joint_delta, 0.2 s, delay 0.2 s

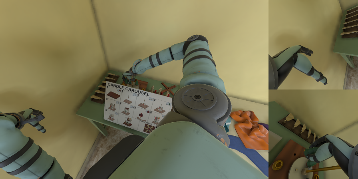R joints 71 83 -99 103 60 -25 54, 488 -356 154, 3 0 -100, 96 28 3, 17, tips 13 25 104, 20 55 106, 5 55 105. L joints 29 -7 -1 126 51 -152 66, 440 154 264, 0 0 -100, -100 0 0, 81, tips 13 10 103, 18 -89 104, 3 -90 105. Torso joints 342. Base. Head -41 49. Camera 71 -54 668, 47 -43 -77, -66 -75 3

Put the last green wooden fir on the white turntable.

R417511516472418571500485t501503499i500497499m500500499 L500501500499500501500500 B500500500
